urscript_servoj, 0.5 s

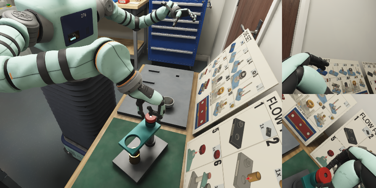R joints 75 70 -56 95 92 -73 51, 612 -262 149, 0 0 -100, 97 24 0, 20, tips 13 16 105, 13 62 106, 6 36 62. L joints 17 57 15 109 119 -49 30, 520 299 251, 25 -89 -39, -90 -7 -42, 81, tips 13 10 103, 18 -89 104, 3 -89 105. Torso joints 207. Camera 741 -554 492, -37 68 -63, 88 47 -1
servoj([1.3131, 1.2200, -0.9768, 1.6497, 1.6000, -1.2686, 0.8899]) # right
rq_move(190) # right
set_thumb([0.013, 0.016, 0.105]) # right
set_index([0.013, 0.062, 0.106]) # right
set_middle([0.006, 0.036, 0.062]) # right
servoj([0.2983, 0.9975, 0.2623, 1.9031, 2.0799, -0.8468, 0.5261]) # left
rq_move(0) # left
set_thumb([0.013, 0.010, 0.103]) # left
set_index([0.018, -0.089, 0.104]) # left
set_middle([0.003, -0.089, 0.105]) # left
set_torso([0.207])

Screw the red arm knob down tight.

servoj([1.4590, 1.1314, -1.1410, 1.6872, 1.5043, -1.6982, 1.8477]) # right
rq_move(253) # right
set_thumb([0.014, 0.029, 0.102]) # right
set_index([0.014, 0.049, 0.103]) # right
set_middle([0.006, 0.036, 0.059]) # right
